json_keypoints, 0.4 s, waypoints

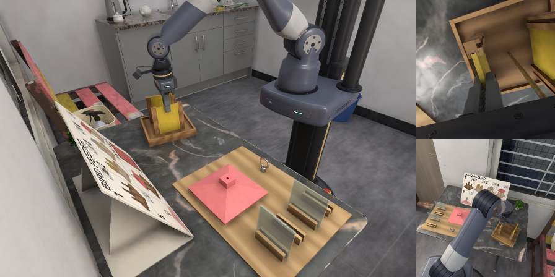R 495 -266 123, 0 0 -100, -34 -94 0, 5. Base. Camera 925 450 545, -54 -62 -57, -74 68 -4
{"arm": {"points": [494.6, -265.9, 243.5, 499.1, -254.1, 123.5, 490.6, -277.4, 123.5]}, "base": [0.0, 0.0, 0.000]}

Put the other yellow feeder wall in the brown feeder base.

{"arm": {"points": [495.2, -266.1, 242.8, 503.0, -245.4, 122.9, 488.0, -286.5, 122.8]}}
